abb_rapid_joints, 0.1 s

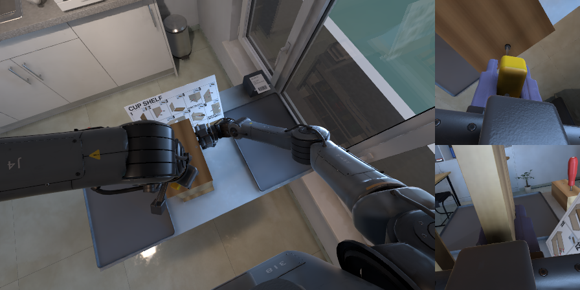R joints 42 20 -84 47 -8 62 37, 506 11 220, 3 100 1, 100 -3 0, 20. L joints 113 14 -110 125 -66 10 149, 330 33 423, 0 0 -100, -77 -64 0, 26. Torso joints 656. Base. Camera 209 -21 961, 30 -13 -94, -40 -92 0
T_ROB_R: MoveAbsJ [42.2,19.9,-84.3,46.9,-7.5,62.1,37.4], vmax, fine, tool0;
T_ROB_R: g_MoveTo 20.2;
T_ROB_L: MoveAbsJ [112.5,13.7,-110.2,124.9,-65.7,9.7,148.8], vmax, fine, tool0;
T_ROB_L: g_MoveTo 25.5;
Set_torso [656.3];
Set_base [0.0,0.0,0.0];

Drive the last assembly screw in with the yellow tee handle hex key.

T_ROB_R: MoveAbsJ [42.5,20.0,-84.6,47.1,-7.8,61.9,37.5], vmax, fine, tool0;
T_ROB_R: g_MoveTo 0.1;
T_ROB_L: MoveAbsJ [112.4,13.7,-110.4,124.8,-65.8,9.6,148.7], vmax, fine, tool0;
T_ROB_L: g_MoveTo 0.0;
Set_base [-0.1,0.0,0.0];
